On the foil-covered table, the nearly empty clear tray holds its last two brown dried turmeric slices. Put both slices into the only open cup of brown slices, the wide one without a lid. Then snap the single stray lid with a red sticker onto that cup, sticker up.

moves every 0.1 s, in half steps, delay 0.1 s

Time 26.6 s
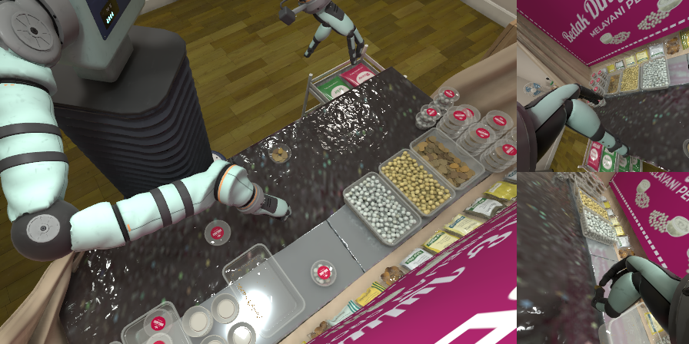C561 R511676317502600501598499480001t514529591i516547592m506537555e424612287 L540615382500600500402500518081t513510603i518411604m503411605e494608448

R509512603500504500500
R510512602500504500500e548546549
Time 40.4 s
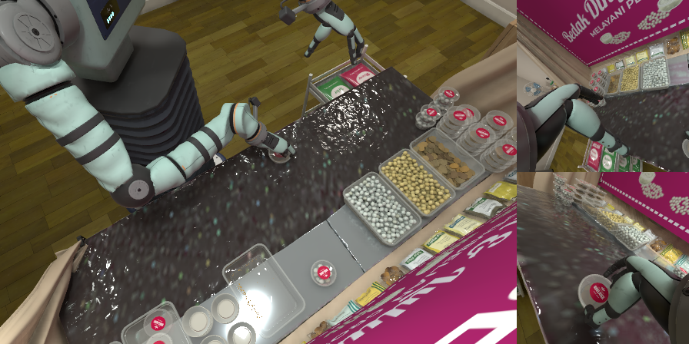C561 R517691371518595527586499449041t513503599i513576601m506537556e436642319 L540615382500600500402500518081t513510603i518411604m503411605e494608447

R495454504494500503500t500497504m500500505e512492500
R491446509485500510500t500498502i500502502
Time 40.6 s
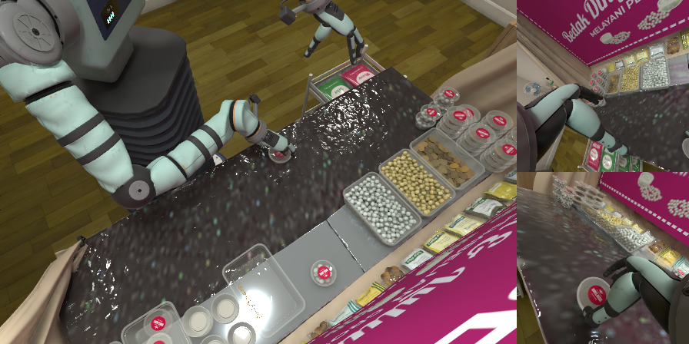C561 R517688371517595527586499449044t513501602i512578603m506537556e437641318 L540615382500600500402500518081t513510603i518411604m503411605e494608447

R485442515479500513500t500498500m500500504
R475446520475500516500
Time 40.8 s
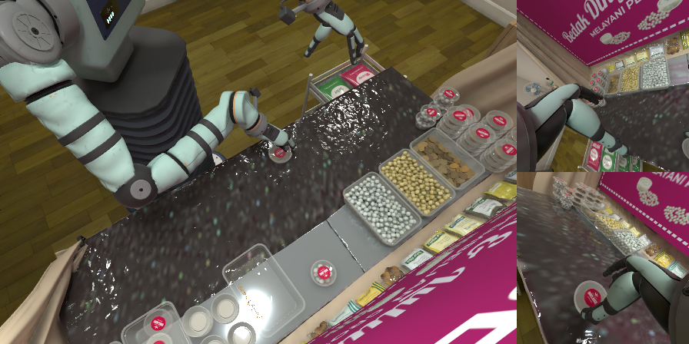C561 R516682371514597522586499449047t513499604i512580605m506537560e438641319 L540615382500600500402500519081t513510603i518411604m503411605e494608447

R468452526475500516500
R468462526478500515500t500499500
